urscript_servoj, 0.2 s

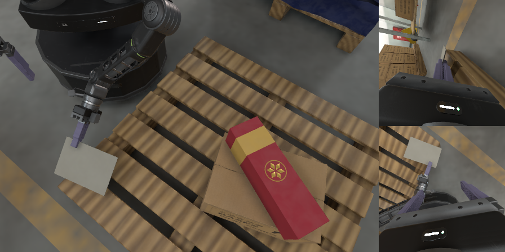R joints -18 19 -7 103 -19 64 20, 489 -162 523, 0 0 -100, 0 -100 0, 110. L joints 21 90 27 102 -17 -51 -148, 568 -99 214, 75 -49 -45, -38 24 -89, 1. Torso joints 79. Camera 962 255 1050, -44 8 -90, 15 99 2
servoj([-0.3154, 0.3271, -0.1303, 1.7930, -0.3379, 1.1162, 0.3535]) # right
rq_move(0) # right
servoj([0.3643, 1.5757, 0.4661, 1.7830, -0.2950, -0.8882, -2.5776]) # left
rq_move(252) # left
set_torso([0.079])

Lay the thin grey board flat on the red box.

servoj([0.3661, 1.5741, 0.4651, 1.7826, -0.2982, -0.8872, -2.5761]) # left
rq_move(255) # left
